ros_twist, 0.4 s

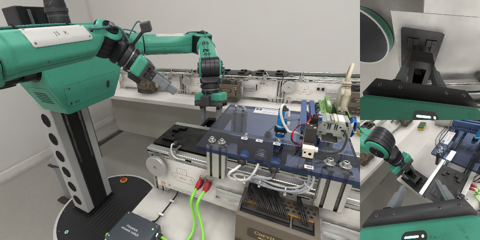R 503 -13 270, 55 49 -68, 67 -74 0, 76. L 572 140 82, 8 -18 -98, 99 -12 10, 50. Camera 821 -498 426, -47 78 -42, 87 48 -8

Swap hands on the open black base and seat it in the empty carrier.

right_twist: {linear: {x: 0.000, y: 0.000, z: 0.000}, angular: {x: 0.00, y: 0.00, z: 0.00}}
right_gripper: {position: 0.076}
left_twist: {linear: {x: -0.001, y: -0.003, z: -0.010}, angular: {x: 0.01, y: 0.01, z: 0.02}}
left_gripper: {position: 0.040}
